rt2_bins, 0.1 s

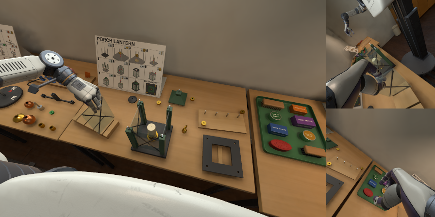R 416 -407 1107, 0 0 -100, 100 -2 0, 22, tips 15 21 124, 15 73 125, 6 43 74, -10 40 66, -21 40 59. L 392 385 949, -3 -15 -99, 22 96 -16, 0, tips 14 -38 124, 24 -50 126, 6 -52 125, -10 -42 57, -22 -41 52. Base. Head 14 55. Camera 120 17 1453, 56 14 -82, 24 -97 0

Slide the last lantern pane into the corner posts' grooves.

0 128 128 128 128 128 128 196 128 128 128 128 128 128 128 128 128 128 128 128 128 128 128 128 127 131 128 128 126 255 128 128 128 128 128 128 128 128 128 128 128 128 128 128 128 128 128 128 128 128
